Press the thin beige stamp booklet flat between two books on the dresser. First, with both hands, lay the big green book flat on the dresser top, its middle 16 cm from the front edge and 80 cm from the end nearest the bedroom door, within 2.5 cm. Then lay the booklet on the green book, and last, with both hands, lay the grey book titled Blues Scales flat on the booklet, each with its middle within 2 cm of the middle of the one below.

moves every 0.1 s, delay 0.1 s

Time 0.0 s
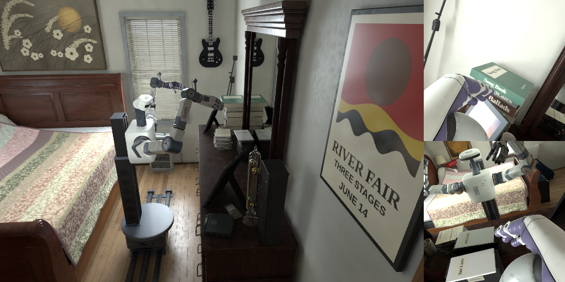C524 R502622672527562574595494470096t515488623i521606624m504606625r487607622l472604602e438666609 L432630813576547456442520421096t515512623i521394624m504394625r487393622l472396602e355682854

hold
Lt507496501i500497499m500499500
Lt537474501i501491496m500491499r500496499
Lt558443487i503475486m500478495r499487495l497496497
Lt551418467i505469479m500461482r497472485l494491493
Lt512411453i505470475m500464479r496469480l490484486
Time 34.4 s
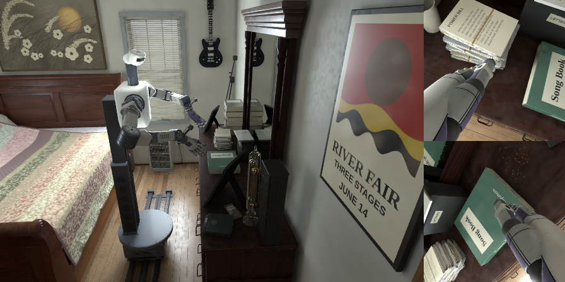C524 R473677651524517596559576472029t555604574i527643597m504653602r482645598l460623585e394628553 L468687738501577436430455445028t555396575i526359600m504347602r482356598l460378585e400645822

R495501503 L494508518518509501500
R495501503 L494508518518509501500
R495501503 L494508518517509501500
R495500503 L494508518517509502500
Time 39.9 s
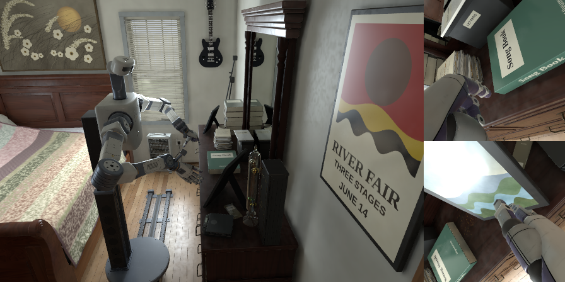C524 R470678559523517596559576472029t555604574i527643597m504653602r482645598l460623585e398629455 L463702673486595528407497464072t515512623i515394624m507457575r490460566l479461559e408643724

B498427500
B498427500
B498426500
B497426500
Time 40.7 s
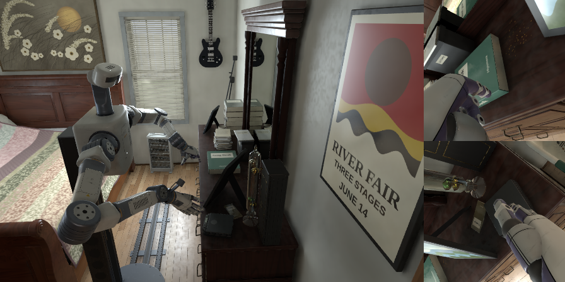C524 R472678494523517596559576472029t555604574i527643597m504653602r482645598l460623585e401629391 L465702608486595528407497464072t515512623i515394624m507457575r490460566l479461559e410643659

B498429499
B498432499
B498435500
B498437500
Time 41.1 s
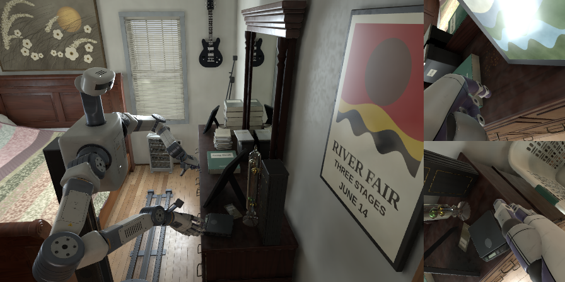C524 R474678466523517596559576472029t555604574i527643597m504653602r482645598l460623585e402629360 L467702580486595528407497464072t515512623i515394624m507457575r490460566l479461559e412643628

B498439500
B499441500
B499445500
B498448500
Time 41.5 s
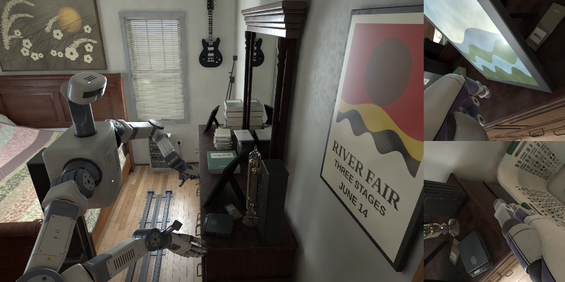C524 R475678440523517596559576472029t555604574i527643597m504653602r482645598l460623585e403629334 L468702554486595528407497464072t515512623i515394624m507457575r490460566l479461559e413643603

B498451500
B499455500
B499459500
B499463500
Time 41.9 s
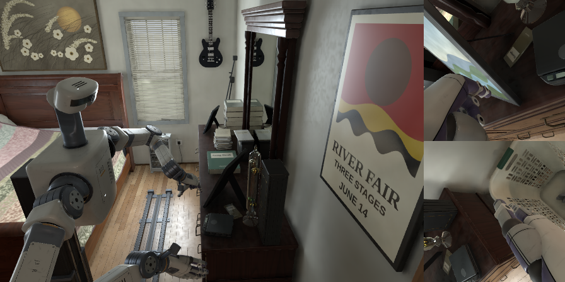C524 R476678417523517596559576472029t555604574i527643597m504653602r482645598l460623585e404629314 L469702531486595528407497464072t515512623i515394624m507457575r490460566l479461559e414643582

B499467500
B499471500
B500476500
B499480500
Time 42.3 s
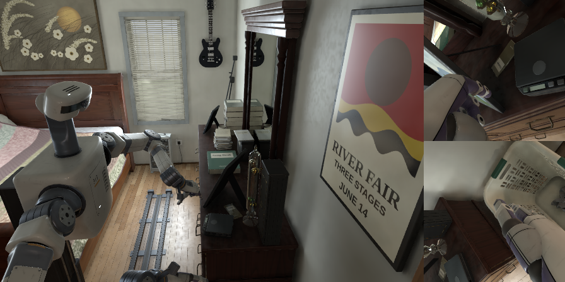C524 R477678404523517596559576472029t555604574i527643597m504653602r482645598l460623585e405629301 L470702518486595528407497464072t515512623i515394624m507457575r490460566l479461559e415643569

B499485500
B500490500
B500495500
hold
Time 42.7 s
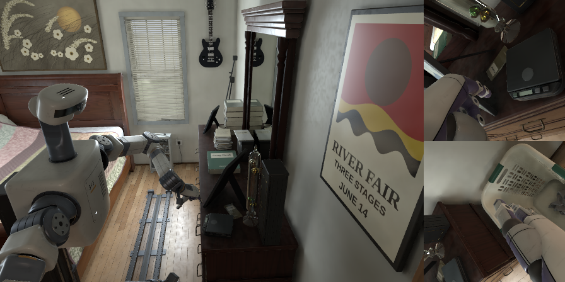C524 R477678399523517596559576472029t555604574i527643597m504653602r482645598l460623585e405629296 L470702513486595528407497464072t515512623i515394624m507457575r490460566l479461559e415643564

hold
hold
hold
hold
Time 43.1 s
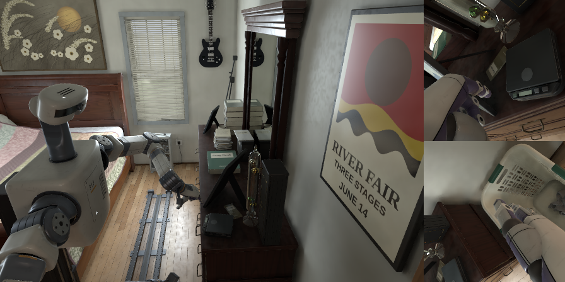C524 R477678400523517596559576472029t555604574i527643597m504653602r482645598l460623585e405629296 L470702514486595528407497464072t515512623i515394624m507457575r490460566l479461559e415643565

hold
hold
hold
hold
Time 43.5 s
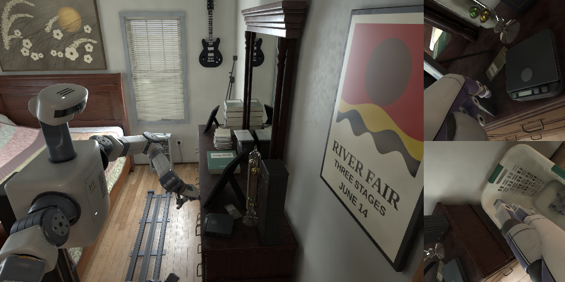C524 R477678399523517596559576472029t555604574i527643597m504653602r482645598l460623585e405629296 L470702513486595528407497464072t515512623i515394624m507457575r490460566l479461559e415643565

hold
hold
hold
hold
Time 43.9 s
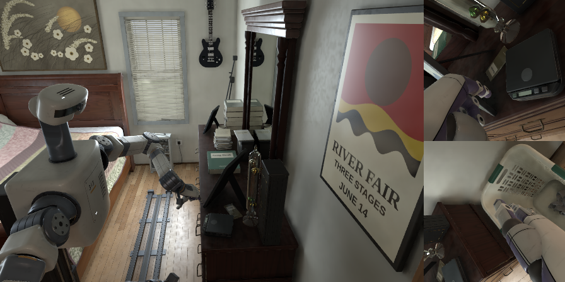C524 R477678399523517596559576472029t555604574i527643597m504653602r482645598l460623585e405629296 L470702513486595528407497464072t515512623i515394624m507457575r490460566l479461559e415643565

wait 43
L504502502t500495501i500506501
L508506504t500486501i500517499
L516511507501501499500i500516497
L523515510t500488501i500514491
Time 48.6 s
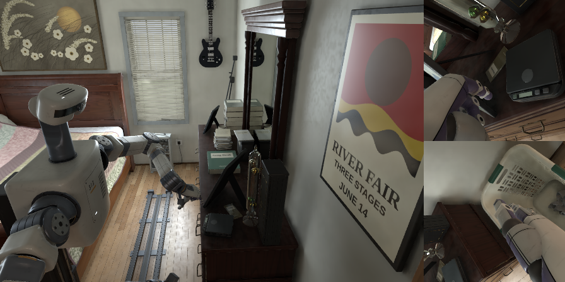C524 R477678399523517596559576472029t555604574i527643597m504653602r482645598l460623585e405629296 L472703514486595528407497465059t515505624i515407624m507457575r490460566l479461559e416643564

L530519514501501499500
L534521516501501499500t500498498i500504493
L536520516501501498500t500495493
L537517515t500496493e512504492
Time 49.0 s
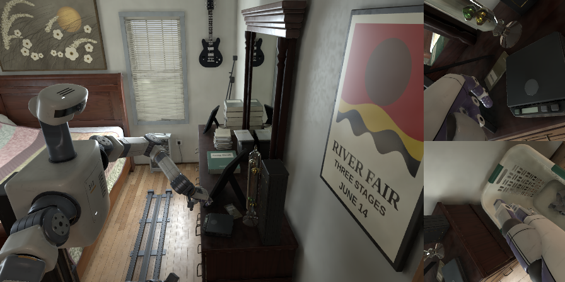C524 R477678399523517596559576472029t555604574i527643597m504653602r482645598l460623585e405629296 L485711520487595530406498466044t516496624i515417615m507457575r490460566l479461559e419646562

L538513513t499497492e515502491
L538509512t499497493
L536508512t500496500i500504499m500500499r500499499
L535507513t500500499i500500499r500499500
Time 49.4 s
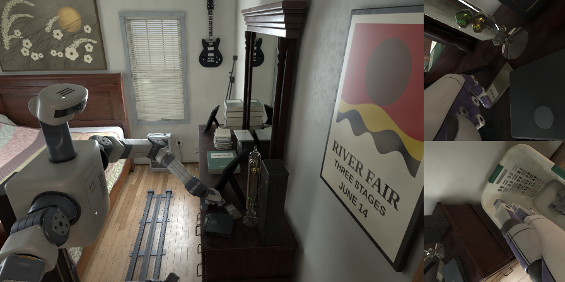C524 R477678399523517596559576472029t555604574i527643597m504653602r482645598l460623585e405630296 L501717526488595530406499466038t515490615i515417614m507457575r490460566l479461559e425647557

L531508514t500499498
L527508515t500500496i500498500
L524509516m500500501
L522510517
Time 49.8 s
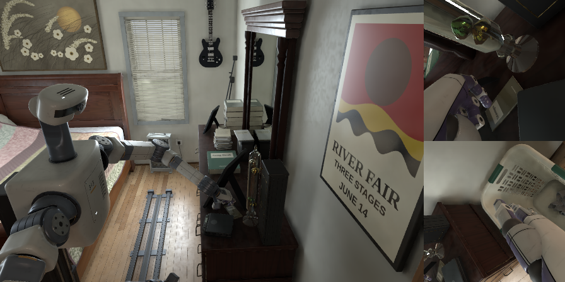C524 R477678399523517596559576472029t555604574i527643597m504653602r482645598l460623585e405630296 L514720532488595530406499466036t515488613i515418613m507457574r490459566l479461559e430649553

L520510516
L519510516e509500492
L516511514
L514512513
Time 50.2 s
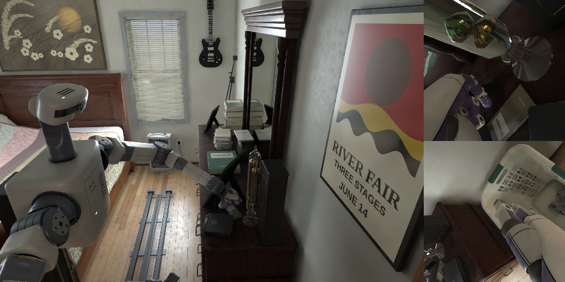C524 R477678399523517596559576472029t555604574i527643597m504653602r482645598l460623585e405629296 L522724539489595530406499466036t515489612i515418613m507457575r490459566l479461559e434650549

L510513511
L508513511
L506512509
L505510507
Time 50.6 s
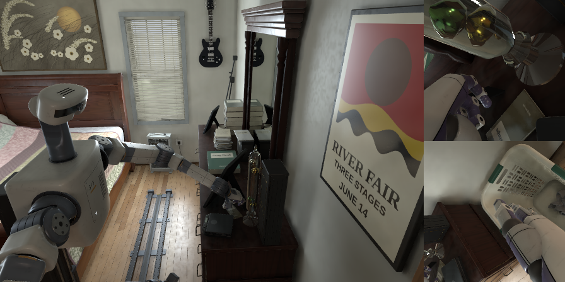C524 R477678399523517596559576472029t555604574i527643597m504653602r482645598l460623585e405629296 L526730543489595530406499466036t515489612i515418613m507457575r490459566l479461559e436652546

L504506504
L503504503
hold
hold
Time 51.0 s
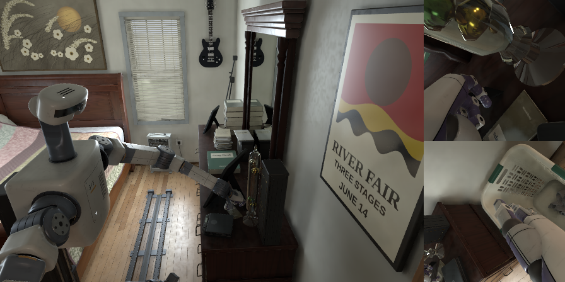C524 R477678399523517596559576472029t555604574i527643597m504653602r482645598l460623585e405629296 L528732545489595530406500466036t515489612i515418613m507457575r490460566l479461559e437653544

hold
Lr500500501
hold
L500501500
L501502499501499500500
L502503497501498501500
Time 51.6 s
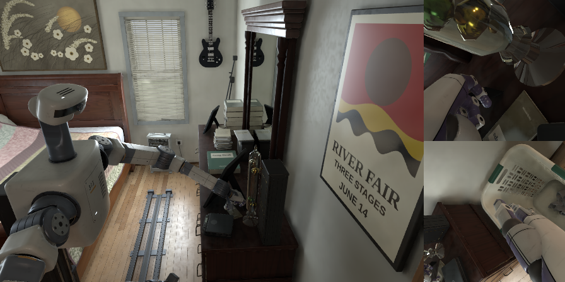C524 R477678399523517596559576472029t555604574i527643597m504653602r482645598l460623585e405629296 L528733545489594531406500466036t515489612i515418613m507457575r490460566l479461559e437653544

L502503496501498501500
L502502496501498500500
hold
hold
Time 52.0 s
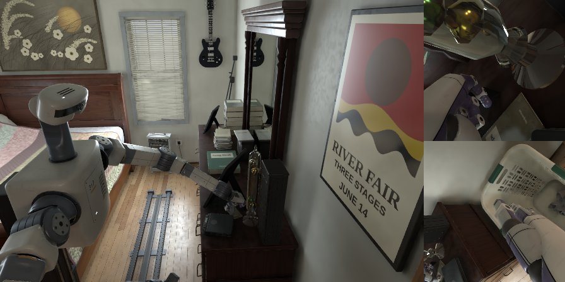C524 R477678399523517596559576472029t555604574i527643597m504653602r482645598l460623585e405629296 L528734544488594532407500463036t515489612i515418613m507457575r490460567l479461559e438654542

hold
L500501499t500504507i500495508
L500502498t500505508
L499504498499500501500t500504506
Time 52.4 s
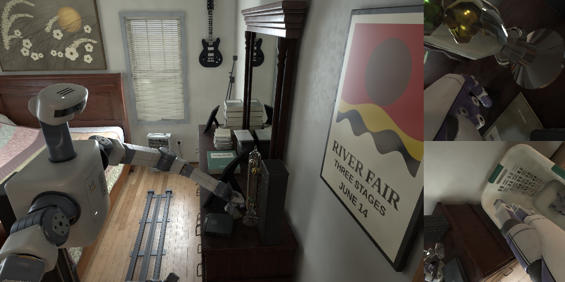C524 R477678399523517596559576472029t555604574i527643597m504653602r482645598l460623585e405629296 L528734543488594532407500463042t515492618i515413620m507457575r490460567l479461559e439654541

L499505499
L500506500
L500506500
L500506500
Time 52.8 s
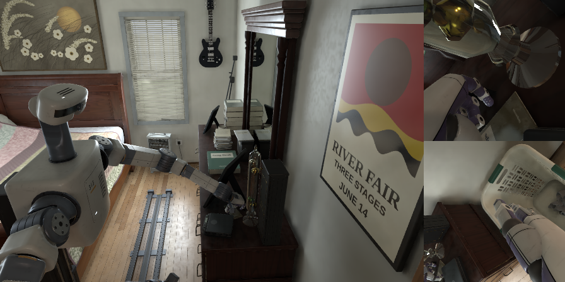C524 R477678399523517596559576472029t555604574i527643597m504653602r482645598l460623585e405629296 L528736543487594531407499463044t515493620i515413621m507457575r490460567l479461559e439655540

L500506500
L500506500
L500506500
L499500500
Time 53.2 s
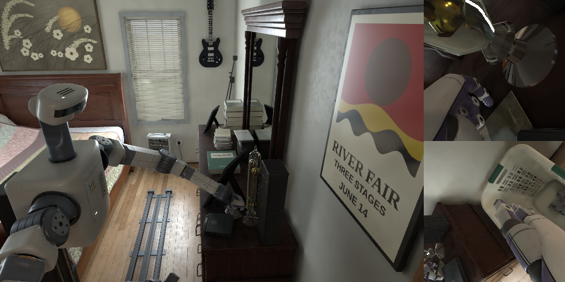C524 R477678399523517596559576472029t555604574i527643597m504653602r482645598l460623585e405629296 L528738543487594532407500463044t515493620i515413621m507457575r490460567l479461559e439656539

hold
hold
L501500501
hold
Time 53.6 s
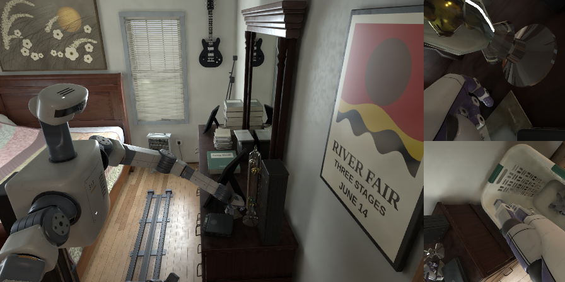C524 R477678399523517596559576472029t555604574i527643597m504653602r482645598l460623585e405629296 L528738543487594531407499463044t515493620i515413621m507457575r490460567l479461559e439656540

hold
L500504500t500497497i500505493
L500508500t500495492i500505492
L500510500t500495492i500505492
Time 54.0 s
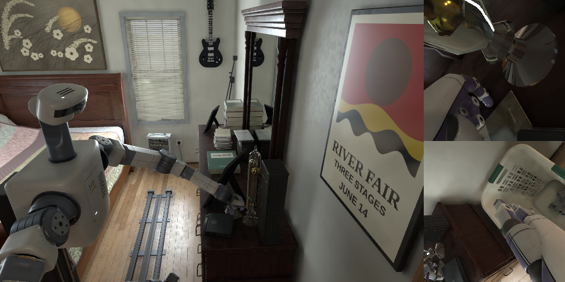C524 R477678399523517596559576472029t555604574i527643597m504653602r482645598l460623585e405629296 L528739543487594531407499463039t514491617i515418615m507457575r490460567l479461559e439656539

L500510500t501495492i500504492
L500508500t502495494i501504495
L500507500t502495496i501505497
Lt501500501i500501500r500500499
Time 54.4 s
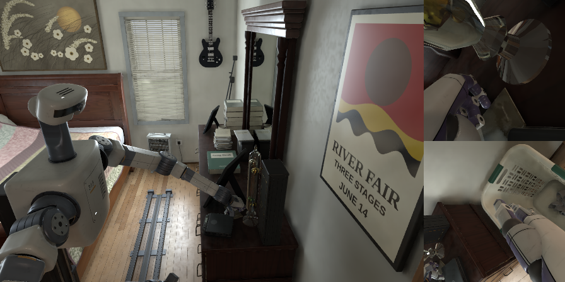C524 R477678399523517596559576472029t555604574i527643597m504653602r482645598l460623585e405629296 L528741543487594531407499463031t515485608i516421608m507457575r490460567l479461559e439657538

Lt500498502i500503500m500500498l500500499
Lt500497502i500504500m500500497r500500497l500500497
Lt501496500i501505498m500500497r500500497
Lm500500497r500500497
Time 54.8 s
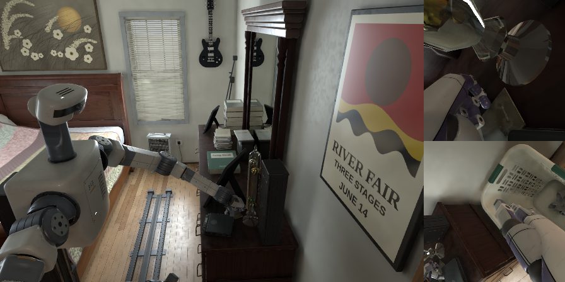C524 R477678399523517596559576472029t555604574i527643597m504653602r482645598l460623585e405629296 L528741543487594531407499463031t514485609i516422608m507456572r490460564l478461557e439657537

Lm500500497r500500497l501499498
hold
Lm500500497r500499498l500499498
L500503500
L500502500m500500499
Lm500500501l500500501
L499501500
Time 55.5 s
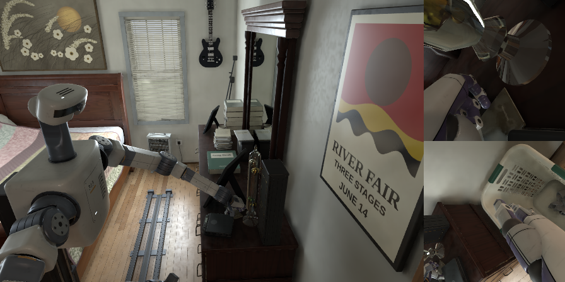C524 R477678399523517596559576472029t555604574i527643597m504653602r482645598l460623585e405629296 L528741543487594531407499463031t514486608i516422607m507456568r490459561l478460554e439657537

hold
L500500500
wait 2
L500499500
hold
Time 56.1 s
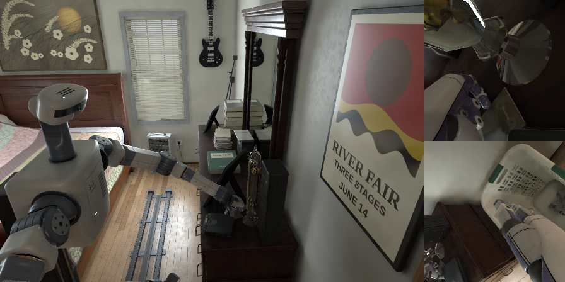C524 R477678399523517596559576472029t555604574i527643597m504653602r482645598l460623585e405629296 L528741543487594531407499463031t514485609i516422607m507456569r490459561l478460555e439657538

L500499501
L500498501t501495499i501505499
hold
L500497500t501493498i501506499m500500498r500500499l501500499
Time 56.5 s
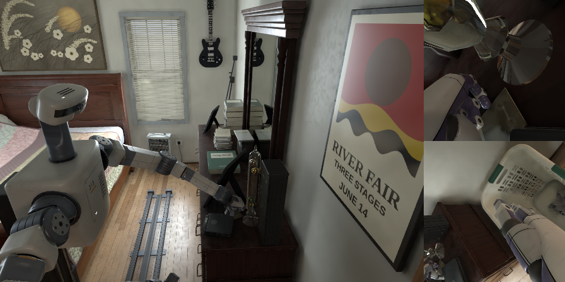C524 R477678399523517596559576472029t555604574i527643597m504653602r482645598l460623585e405629296 L528740543487594531407499463031t515486609i516422607m507456569r490459561l478460555e439657538

L500495500
L500495500t500492498i500507499m500500497r500499498l500500498
Lt500491498i501509498m500499498
hold
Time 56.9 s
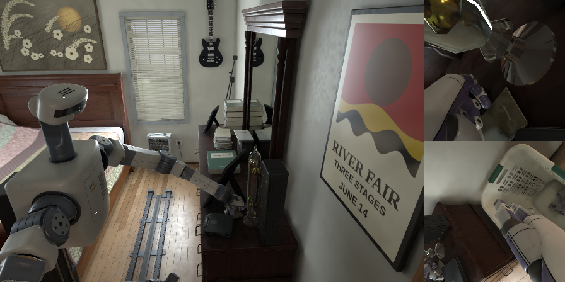C524 R477678399523517596559576472029t555604574i527643597m504653602r482645598l460623585e405629296 L528738543487594531407499463031t515485609i516422608m507456566r490458559l479460554e439656539

Lt500490498i501510497m500499498r499499498l500499498
hold
L500499500
L499497501t500491498i501509498m500500499r500500499
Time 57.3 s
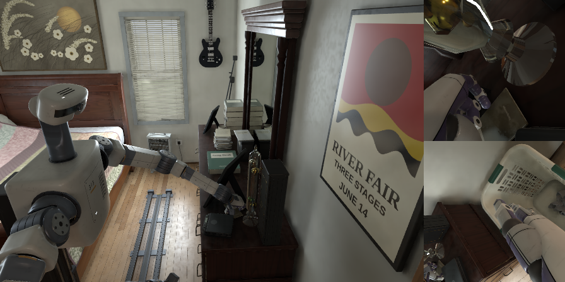C524 R477678399523517596559576472029t555604574i527643597m504653602r482645598l460623585e405629296 L528738543487594531407499463032t515485609i516422608m507455564r490457557l478459552e439656539

L498494502t500492498i501508498m500500499
L496490503501500499500l500500499
L495486503t500493498i501507498r500499499
L494481501
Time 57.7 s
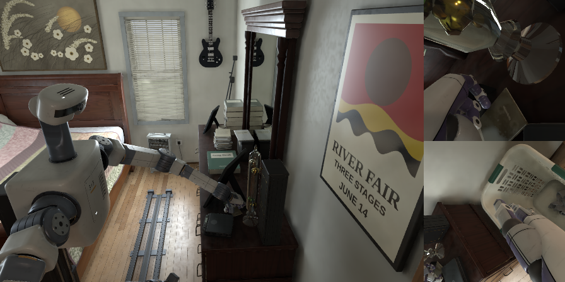C524 R477678399523517596559576472029t555604574i527643597m504653602r482645598l460623585e405629296 L527734544488594532407501463032t515485608i516422608m507455563r490457556l478459551e437655543

L494478497t500493499
L492478490
L490479484e495489511
L487480477i501506499
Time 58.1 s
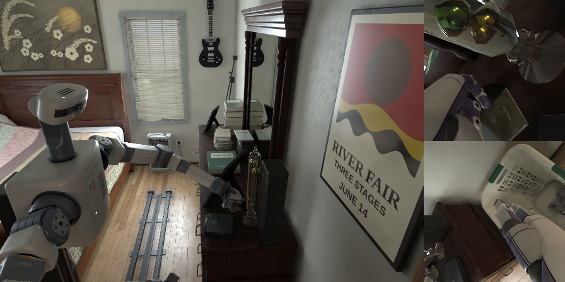C524 R477678399523517596559576472029t555604574i527643597m504653602r482645598l460623585e405629296 L523725541488594532407501463032t515485609i516422608m507455563r490457556l478459551e434651548

L486482472t500494499
L484483471
L482484471
L475489473
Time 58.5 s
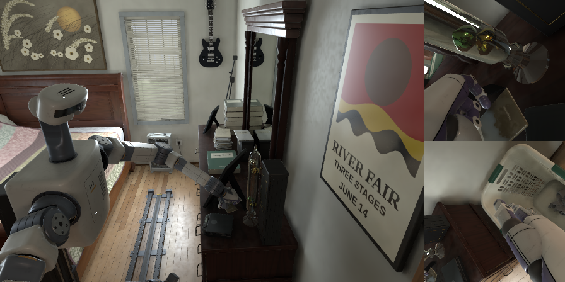C524 R477678399523517596559576472029t555604574i527643597m504653602r482645598l460623585e405629296 L515717527488594532407501463032t515485609i516422608m507455563r490457556l478459551e433649550

L467495475
L460500478e488501509
L456502479500501501500e486501510
L454502481500503501500e484501511
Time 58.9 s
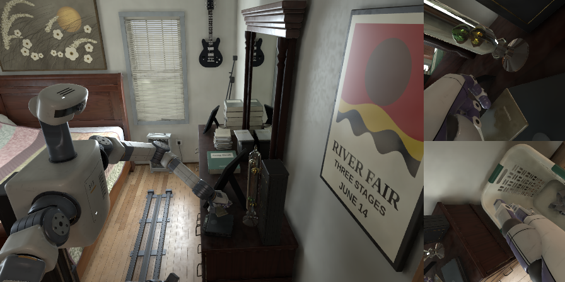C524 R477678399523517596559576472029t555604574i527643597m504653602r482645598l460623585e405629296 L501717519488594532407501464032t514485609i516422608m507455563r490457556l478459551e428650554

L453501483500505501500e482500512
L453500486500507501500e479498514
L454499489500510501500e478496515
L463499492499509500500
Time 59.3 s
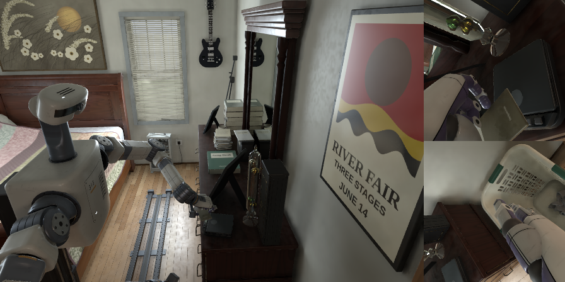C524 R477678399523517596559576472029t555604574i527643597m504653602r482645598l460623585e405629296 L481716513492594534404501474032t514485609i516422608m507455563r490457556l478459551e419649560

L474499494499506501500
L488499497500503501500
hold
hold
